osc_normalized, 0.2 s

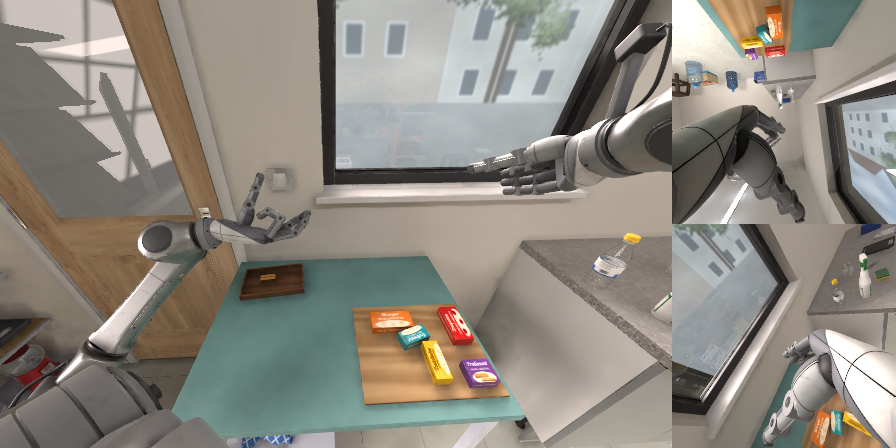R 609 -1 564, 36 82 -44, 78 -52 -34, 104, tips 9 -10 133, 25 112 135, 7 113 135, -11 113 131. L 457 370 486, 73 -29 62, -22 76 61, 104, tips 9 10 133, 26 -113 135, 6 -113 135, -11 -43 72. Base. Camera 132 47 691, 74 43 -52, 50 -87 0

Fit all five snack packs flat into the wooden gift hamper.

[0.002, 0.000, -0.001, 0.000, 0.000, 0.000, -1.00, 0.000, 0.000, 0.000, 0.000, 0.000, 0.000, 0.000, 0.000, 0.000, 0.000, 0.000, 0.000, 0.255, -0.141, -0.073, -0.593, 0.185, -0.161, -1.00, 0.000, 0.000, 0.000, 0.000, 0.000, 0.000, 0.000, 0.000, 0.000, 0.000, 0.000, 0.000, 0.000, 0.000, 0.000]
